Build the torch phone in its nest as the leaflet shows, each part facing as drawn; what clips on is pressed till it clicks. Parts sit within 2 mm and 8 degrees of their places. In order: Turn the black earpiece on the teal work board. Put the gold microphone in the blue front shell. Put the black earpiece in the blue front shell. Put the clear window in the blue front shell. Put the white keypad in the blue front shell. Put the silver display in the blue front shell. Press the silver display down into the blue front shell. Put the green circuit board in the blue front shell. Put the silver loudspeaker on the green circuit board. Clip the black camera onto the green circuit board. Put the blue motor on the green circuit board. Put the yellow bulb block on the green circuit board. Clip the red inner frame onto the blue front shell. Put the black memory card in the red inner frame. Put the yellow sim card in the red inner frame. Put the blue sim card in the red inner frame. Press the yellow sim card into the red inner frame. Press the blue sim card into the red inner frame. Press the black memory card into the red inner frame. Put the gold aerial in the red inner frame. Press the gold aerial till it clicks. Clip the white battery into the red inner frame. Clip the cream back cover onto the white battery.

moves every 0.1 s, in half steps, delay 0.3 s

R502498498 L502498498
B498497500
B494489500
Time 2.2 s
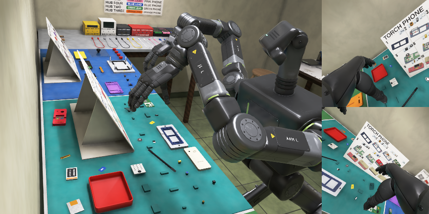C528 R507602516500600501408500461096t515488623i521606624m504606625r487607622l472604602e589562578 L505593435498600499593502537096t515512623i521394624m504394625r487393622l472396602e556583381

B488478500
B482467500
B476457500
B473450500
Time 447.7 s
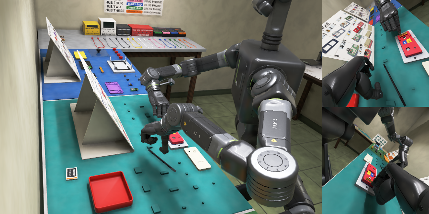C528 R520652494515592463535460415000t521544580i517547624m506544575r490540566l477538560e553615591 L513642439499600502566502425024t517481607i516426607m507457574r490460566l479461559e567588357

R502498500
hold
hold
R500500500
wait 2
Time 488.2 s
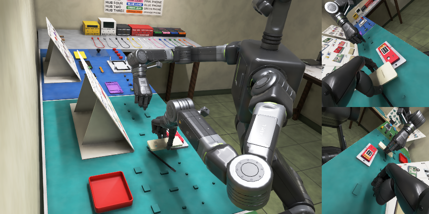C528 R497648513499600500538501408000t521544580i518547624m506544575r490540566l477538560e541597587 L521643452500600503533502406049t515486624i524423626m506423625r490458556l478458551e560599363

L502498502
B500500501
R500498504 L500498504498502500500 B499499502
R499498506500502500500 L496498504 B498499504
R499498510 L495498507500502500500 B498498505
R499498510500504500500 L493498507500504500500e489500505 B497498507
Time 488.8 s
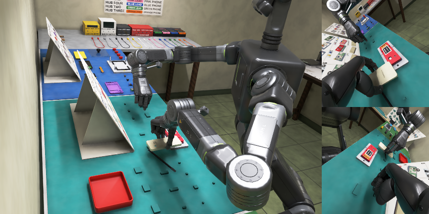C528 R497648512499600500539501408000t521544580i518547624m506544575r490540566l477538560e541598587 L521643453499600503537503407049t515486624i524423626m506423625r490458556l478458551e560599363

R497498510500504500500 L489498509 B496498509
R497498512500504500500 L487496509500504500500 B496497510
R497496514500504500500 L487498509500504500500 B496496512
R495498516500506500500 L485498513500506500500 B495496513
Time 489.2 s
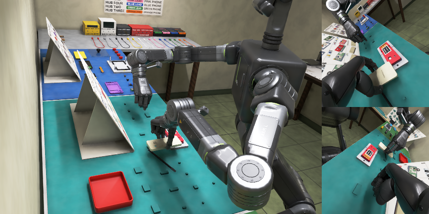C528 R497648513499600501538501408000t521544580i518547624m506544575r490540566l477538560e540597587 L521643453500600502537502407049t515486624i524423626m506423625r490458556l478458551e561600364

R493498519500508500500 L481498514500506500500 B494496514
R493498518500508502500 L479496513500508502500 B493496515
R493498520500506502500 L479498515500508502500 B493495517
R495498522500506500500 L479498517500508500500 B493495518
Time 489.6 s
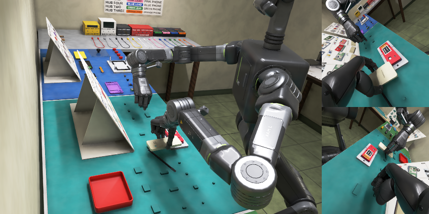C528 R497647513499600501539501408000t521544580i518547624m506544575r490540566l477538560e540597588 L521643453500600502537502407049t515486624i524423626m506423625r490458556l478458551e564602366

R493498524500508500500 L475498517500508500500 B493494519
R490498524500510500500 L472498516500508500500 B492494520
R490498524500510500500 L472496518500508502500 B491494521
R492498526500510500500 L472496520500508500500 B491494522
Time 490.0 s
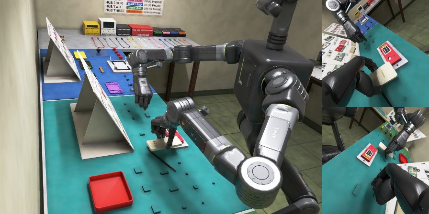C528 R497647512499600501539501408000t521544580i518547624m506544575r490540566l477538560e540597588 L521643453499600502537502407049t515486624i524423626m506423625r490458556l478458551e569604369

R491498528500510500500 L471498519500510500500 B491493523
R489498528500510500500 L469498521500510500500 B491493523
R488500527500510500500 L469498520500510502500t500482498r500499499 B491493524
R490498529500510500500 L468498520500510502500 B490493524
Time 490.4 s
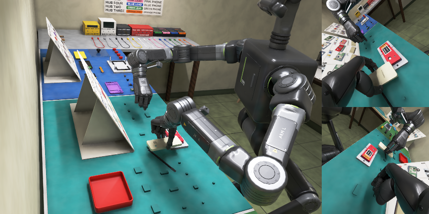C528 R497647513499600501538501408000t521544580i518547624m506544575r490540566l477538560e539597589 L521643453500600502537502407049t515486624i524423626m506423625r490458556l478458551e574607373

R489498529500510500500 L468498519500510500500 B490493524
R491496529500510502500 L467496522500510500500 B490493524
R488498529500510502500 L467496522500510500500 B490492525
R489498529500510500500e507492519 L466498521500510502500 B490492525
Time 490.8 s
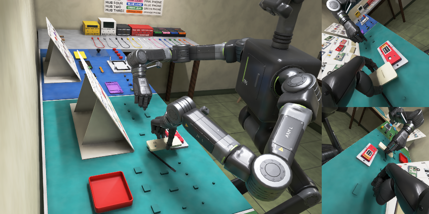C528 R497648513499600501538501408000t521544580i518547624m506544575r490540566l477538560e538597590 L521643453499600502537502407049t514487624i524423626m506423625r490457556l478458551e580608379

R489498529500510500500 L466498520500512502500 B490493525
R488498528500510500500 L468498520500512500500 B491493524
R490498527500510500500 L467498520500510500500 B491493524
R490498526500510500500 L469498519500510500500t502481497 B490493524
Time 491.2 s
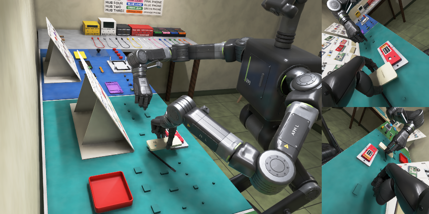C528 R497648513499600501539501408000t521544580i518547624m506544575r490540566l477538560e537596591 L521643453499600502537503407049t514487624i524423626m506423625r490457556l478458551e585609385

R491498527500510500500 L470498519500510502500 B490493523
R491496527500510500500 L472496519499510502500 B491493523
R491496524500510500500 L472498519500508500500 B492494522
R489498522500510500500 L470498516500508500500 B492494521
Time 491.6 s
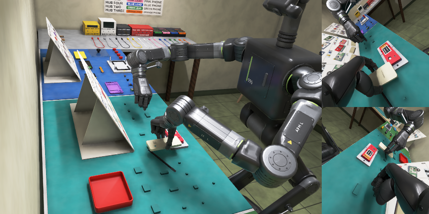C528 R497648513499600501539501408000t521544580i518547624m506544575r490540566l477538560e536596593 L521643453500600502537502407049t514487624i524423626m506423625r490457556l478458551e589610392

R491500522500510500500 L472498514500508500500 B492494520
R492498523499508502500 L476498515499508502500 B492494520
R494498521499508502500 L477498515499508502500 B492495519
R495496519500506500500 L480498514500508500500 B493495517
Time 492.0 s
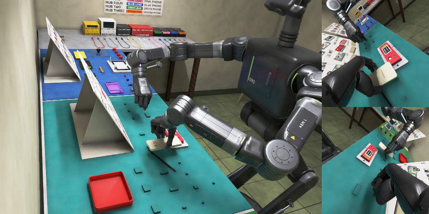C528 R497648513499600501538501408000t521544580i518547624m506544575r490540566l477538560e534595594 L521643453500600502537502407049t514487624i524423626m506423625r490457556l478458551e593609398

R493498517500506500500 L480496512500506500500 B494495515
R491498516500506500500 L480498511500506500500 B494496514
R494498515500506500500 L481498509500506500500 B494496513
R497496512500506500500 L485498509500506500500 B495496512
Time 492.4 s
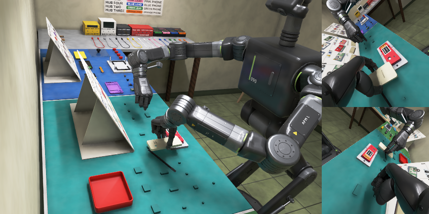C528 R497647513499600500539501408000t521544580i518547624m506544575r490540566l477538560e533595595 L521643453500600502537502407049t514487624i524423626m506423625r490457556l478458551e596608404

R500496511 L488496508499504502500 B496497511
R498498510500504500500 L490498507499504502500 B497498509
R497498505 L492498503 B497498507
R498498504502504501500 L495498502500502500500 B498498506
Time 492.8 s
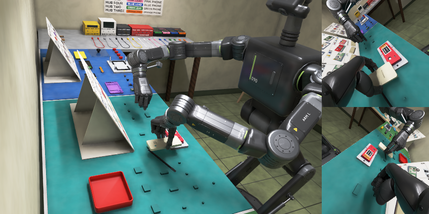C528 R497647513499600500538500408000t521544580i518547624m506544575r490540566l477538560e533595596 L521643453500600502537502407049t514487624i524423626m506423625r490457556l478458551e597607409

R500498504 L497496505 B498499504
L499498502t503481497 B499499503
hold
L501498498
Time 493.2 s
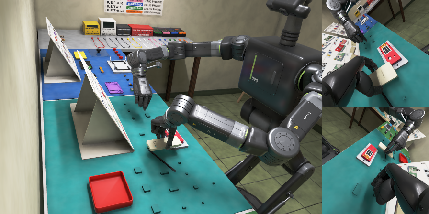C528 R497648513499600501538501408000t521544580i518547624m506544575r490540566l477538560e532595596 L521643453499600502537502407049t514487624i524423626m506423625r490457556l478458551e598607411

hold
hold
hold
L506496510500486500500
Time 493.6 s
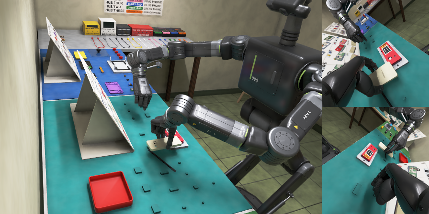C528 R497648513499600501538501408000t521544580i518547624m506544575r490540566l477538560e532595596 L521643453499600502537502407049t515487624i524423626m506423625r490457556l478458551e599606412

L508498520500470500500
L509498527502464501500
L509498527502462501500
L510498525500462500500
L510496525500462500500
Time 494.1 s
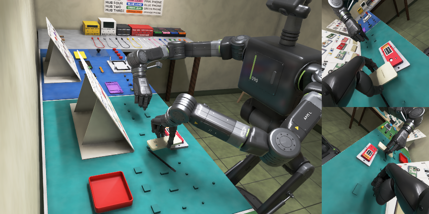C528 R497648513499600501538501408000t521544580i518547624m506544575r490540566l477538560e532595596 L521643454500600502543502410049t515487624i524423626m506423625r490457556l478458551e600607411

L509496527499464502500
L509498527500464500500
L510500525500462500500t500481497
L510498525500462500500
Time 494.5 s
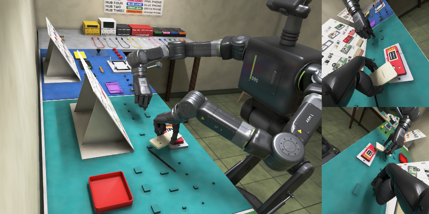C528 R497648513499600501538501408000t521544580i518547624m506544575r490540566l477538560e532595596 L523643460499600502565502424049t515487624i524423626m506423625r490457556l478458551e603610409

L510498525500462500500
L509498527500464500500
L511498528500464500500
L512498526500464500500
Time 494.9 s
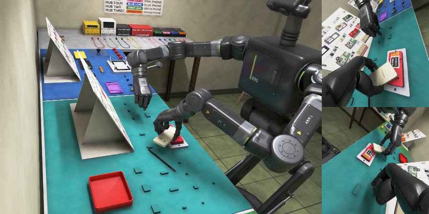C528 R497648513499600501538501408000t521544580i518547624m506544575r490540566l477538560e532595596 L526643467498600501584502446049t515486624i524423626m506423625r490457556l478458551e604612410

L511498523500462500500
L510498521500462500500e487510522
L511500519499462502500e486508524
L511500514499462502500
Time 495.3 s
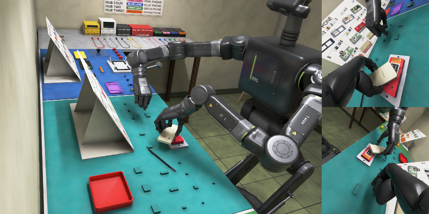C528 R497648513499600501538501408000t521544580i518547624m506544575r490540566l477538560e532595596 L528643473498600501595502469049t514486624i524423626m506422625r490457556l478458551e602615414

L511502514500464500500
L511502514500464500500
L512502517500464500500
L512502517500462500500
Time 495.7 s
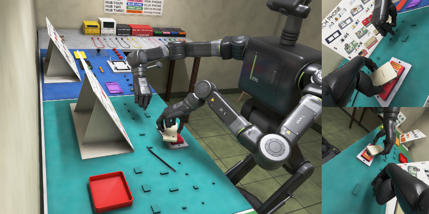C528 R497648513499600501538501408000t521544580i518547624m506544575r490540566l477538560e532594596 L529643477498600500600502492049t514486624i524423626m506422625r490457556l478458551e600617419

L510506516496464498500
L510512516492468498500
L508510511494478499500
L505504504
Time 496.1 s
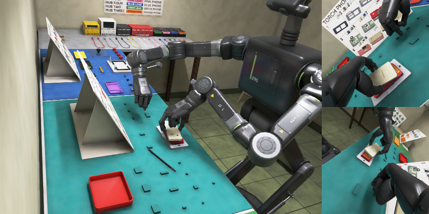C528 R497648513499600501538501408000t521544580i518547624m506544575r490540566l477538560e532595596 L531644482498600500598502518049t514486624i524423626m506422625r490457556l478458551e597620426

hold
hold
hold
Lt502481497m500509497
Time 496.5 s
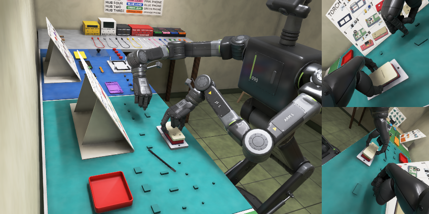C528 R497648513499600501538501408000t521544580i518547624m506544575r490540566l477538560e532595596 L532646485499600496593503536049t514486624i524423626m506422625r490457556l478458551e595622432

hold
L503496499
hold
hold
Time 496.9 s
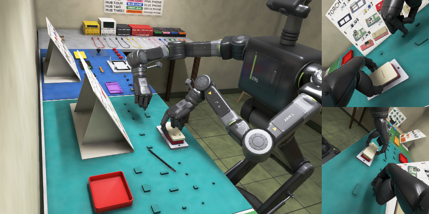C528 R497648513499600501539501408000t521544580i518547624m506544575r490540566l477538560e532595596 L532646485499600496593503536049t514486624i524423626m506422625r490457556l478458551e595622432

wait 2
L503500499
L503502499502500501500
L502504501
hold
L502502501502500501500
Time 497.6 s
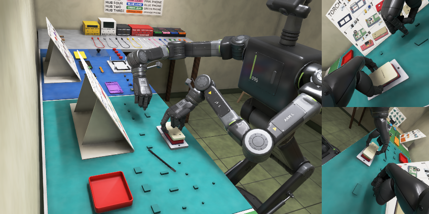C528 R497648513499600501538501408000t521544580i518547624m506544575r490540566l477538560e532595596 L532646485499600496593503536048t515486624i524423626m506423625r490457556l478458551e595622432

hold
L503500499502500501500
hold
hold
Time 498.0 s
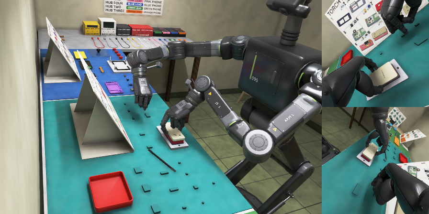C528 R497648513499600501538501408000t521544580i518547624m506544575r490540566l477538560e532595596 L532647485498600497593503536048t515486624i524423626m506423625r490457556l478458551e595622432

L501498498501500503500
L500500500
L502500501502500501500
L502500501502500501500
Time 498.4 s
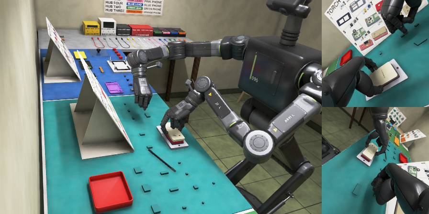C528 R497648513499600501538501408000t521544580i518547624m506544575r490540566l477538560e532595596 L532647485498600498593503536048t515486624i524423626m506423625r490457556l478458551e596623432

L503498499
L503500499
hold
L503500499
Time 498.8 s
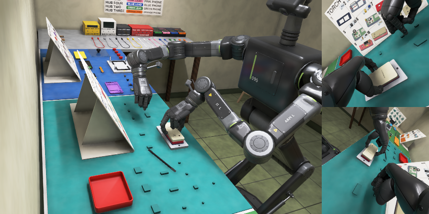C528 R497648513499600501538501408000t521544580i518547624m506544575r490540566l477538560e532595596 L532648485497600499593503536048t515486624i524423626m506423625r490457556l478458551e596623432

L503500499
hold
L503502499
hold
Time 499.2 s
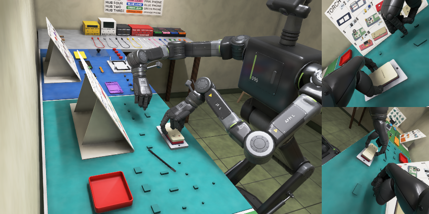C528 R497648513499600501538501408000t521544580i518547624m506544575r490540566l477538560e532595596 L532648485497600499593503536048t515486624i524423626m506423625r490457556l478458551e596623432

hold
L501500498
hold
L503502499
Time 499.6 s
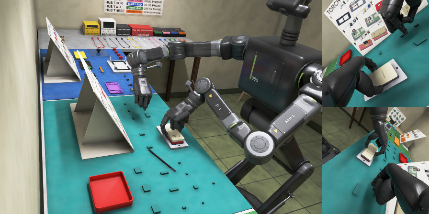C528 R497648513499600501538501408000t521544580i518547624m506544575r490540566l477538560e532595596 L532648485497600499593503536048t515487624i524423626m506423624r490457556l478458551e596624432

hold
L503500499
hold
L503500499
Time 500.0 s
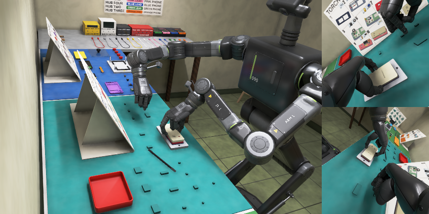C528 R497648513499600501538501408000t521544580i518547624m506544575r490540566l477538560e532595596 L532649485497600499593503536049t515487624i524423626m506423624r490457556l478458551e597624432

hold
L503502499
hold
hold
hold
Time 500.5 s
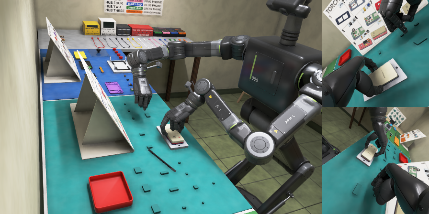C528 R497648513499600501538501408000t521544580i518547624m506544575r490540566l477538560e532595596 L532649485497600499593503536049t515487624i524423626m506423624r490457556l478458551e597624432

hold
L503502499i500509499m499508499
L503508499
L503512499
L503512499
L503514499
L503516499
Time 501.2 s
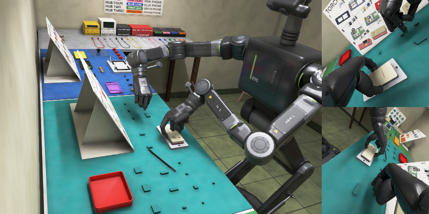C528 R497648513499600501538501408000t521544580i518547624m506544575r490540566l477538560e532595596 L532650485497600499593503536049t515486624i524423626m506422625r490457556l478458551e597624432

L503518499
hold
hold
L503516499
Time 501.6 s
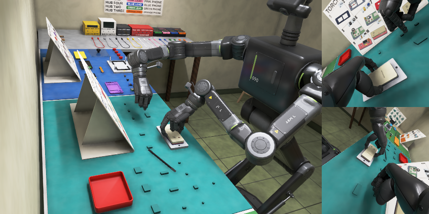C528 R497648513499600501538501408000t521544580i518547624m506544575r490540566l477538560e532595596 L532650485496600499593504536048t514486624i524423626m505423625r490457556l478458551e597625432

L503518499
hold
hold
L503516499
hold
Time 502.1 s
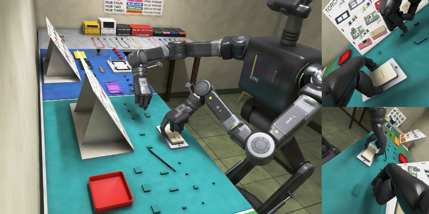C528 R497648513499600501539501408000t521544580i518547624m506544575r490540566l477538560e532595596 L531651485496600499593504536049t514487624i524423626m505423625r490457556l478458551e597625432

L503516499
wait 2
L501502498
L503504499
L503504499
L503500499t503481497m501507498
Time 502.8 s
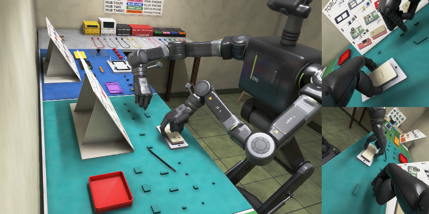C528 R497648513499600501538501408000t521544580i518547624m506544575r490540566l477538560e532595596 L531651485496600499593504536049t514487624i525423626m505423625r490457556l478458551e597625432

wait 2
L503498499
hold
Li498510499m500508499
hold
Lt502484498i498508499m500507499
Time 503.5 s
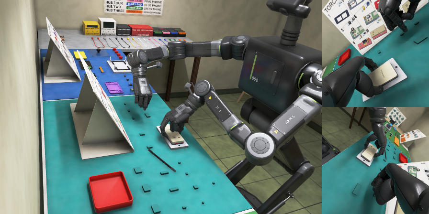C528 R497648513499600501539501408000t521544580i518547624m506544575r490540566l477538560e532595596 L532651485497600499593503536049t515487624i525423626m506423625r490457556l478458551e597625432

Lt501493499i500504499m500503499
L503500499t500501500i501500500m500500499
Lt500501500i501499500m500499500
Lt500502500i500498500m500498500
Lt500502500i500497500m500497500
Lt500504500i500495500m500495500r500500501
Lt500507500i499491500m500492500r500501502l500501501
Lt500505500r500502506l500502505
Lr500501504l500501504
Ll501501506
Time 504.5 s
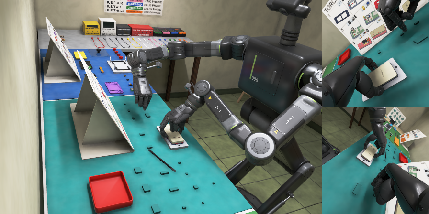C528 R497648513499600501538501408000t521544580i518547624m506544575r490540566l477538560e532595596 L532651485497600499593503536055t515490624i525420626m506419625r490457556l478458551e598625432

Lr500502504
L503496499l501501504
L502490501l500500502
L500482500t500499500r500500502
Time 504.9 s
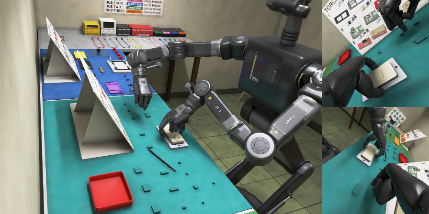C528 R497648513499600501538501408000t521544580i518547624m506544575r490540566l477538560e532595596 L532651485497600499593503536068t515495624i524412626m506412625r490459561l478460555e598625432

L500478500l500500501
L503476499t500501500i500499499m500498500r500499501
L506460492t500507500i500493499m500492500r500499501
L510438485t500508501i500492500m500491501e484468483
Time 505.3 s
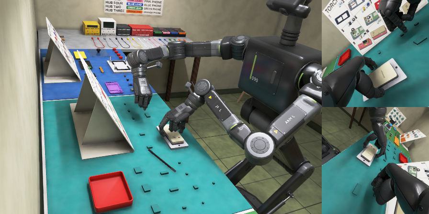C528 R497648513499600501538501408000t521544580i518547624m506544575r490540566l477538560e532595596 L532650485497600499593503536068t515495624i524412626m506412625r490461564l478461559e597624432

L520430472t500507500m500493500e482448460
L533436460501500498500e489436441
L543446452500500496500e500434433
L544446450t500502500i500498500m500498500e507430432
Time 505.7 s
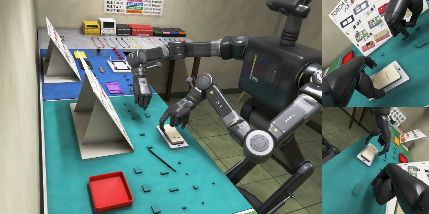C528 R497648513499600501538501408000t521544580i518547624m506544575r490540566l477538560e532595596 L532642484497600499593503536079t515500624i524406625m506406625r490460566l479461560e595621431

L545448449t500507499i499496500m500493500e516428430
L545456444501498498500i500493499m500493500e525428430
L547462441e537428429
L548468439e548430430
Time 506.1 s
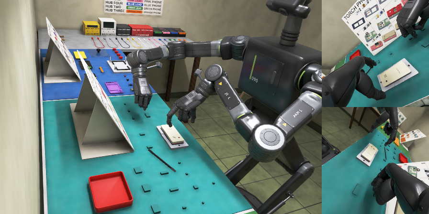C528 R497648513499600501539501408000t521544580i518547624m506544575r490540566l477538560e532595596 L539630476498600499593502536086t515504624i524403626m506403625r490460566l479461560e594608418

L549470437i500499500e556446436
L549472437e562468446
L549470437e566480452
L546470438
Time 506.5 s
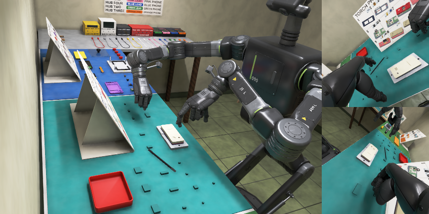C528 R497648513499600501538501408000t521544580i518547624m506544575r490540566l477538560e532595596 L548623464498600499593502537096t515510623i524396625m506396625r490460566l479461560e602594403

L534480454
hold
L504496497
hold
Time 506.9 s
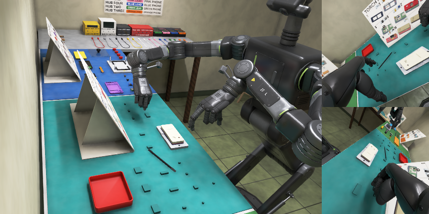C528 R497648513499600501538501408000t521544580i518547624m506544575r490540566l477538560e532595596 L557617452498600499593502537096t515510623i524396625m506396625r490460566l479461560e615589393

hold
R512468503
R521442508500502500500
R527436513500510500500
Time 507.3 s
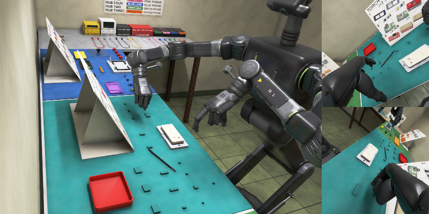C528 R497648513499600501538501408000t521544580i518547624m506544575r490540566l477538560e532595596 L559616449499600499593501537096t515510623i524396625m506396625r490460566l479461560e618588391

R528454516500520500500
R527466518500528500500
R527470518498532499500
R526472519498532499500
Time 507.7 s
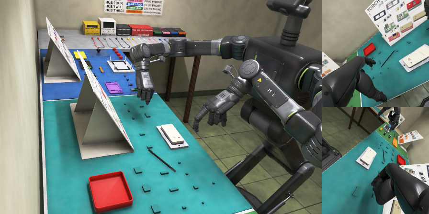C528 R500639514499600501536501407000t521544580i518547624m506544575r490540566l477538560e533592599 L559616449499600499593501537096t515510623i524396625m506396625r490460566l479461560e618588391

R526472519500532500500
R526474519500532500500
R527474518500534500500
R529472519500534500500
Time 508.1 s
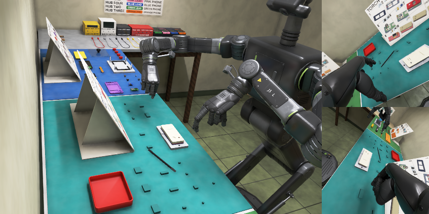C528 R504634517499600500519501402000t521544580i518547624m506544575r490540566l477538560e537589609 L559616449499600499593501537096t515510623i524396625m506396625r490460566l479461560e618588391

R529472519499532502500
R527472518497532501500
R527472518498532499500
R526472519500534500500
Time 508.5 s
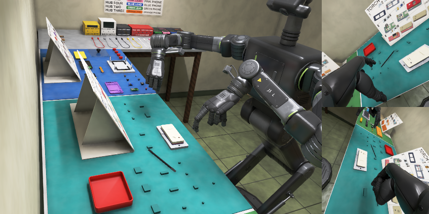C528 R509628521499600501493501400000t521544580i518547624m506544575r490540566l477538560e542585616 L559616449499600499593501537096t515510623i524396625m506396625r490460566l479461560e618588391

R525474517500530500500
R517482511500520500500
hold
hold
